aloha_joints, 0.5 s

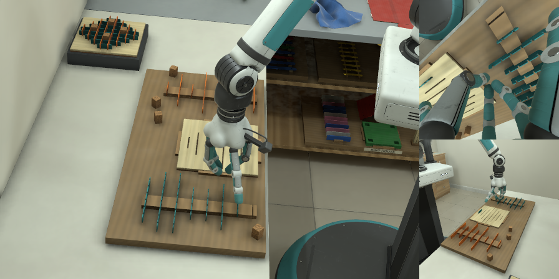R joints -40 39 105 -1 35 30, 467 335 91, 2 0 -100, 98 19 1, 8, tips 0 -12 147, 112 -36 129, 7 9 147, -7 10 147, -113 -37 129. Torso joints 710. Camera 292 1443 1068, 15 -77 -63, -97 -25 7
[-0.692, 0.679, 1.832, -0.017, 0.617, 0.518, 0.05, 0.000, -0.012, 0.147, 0.112, -0.036, 0.129, 0.007, 0.009, 0.147, -0.007, 0.010, 0.147, -0.113, -0.037, 0.129, 0.710]

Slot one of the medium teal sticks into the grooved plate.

[-0.764, 0.846, 1.592, 0.001, 0.695, 0.575, 0.05, 0.000, -0.012, 0.147, 0.112, -0.037, 0.130, 0.007, 0.009, 0.147, -0.007, 0.009, 0.147, -0.113, -0.037, 0.129, 0.710]
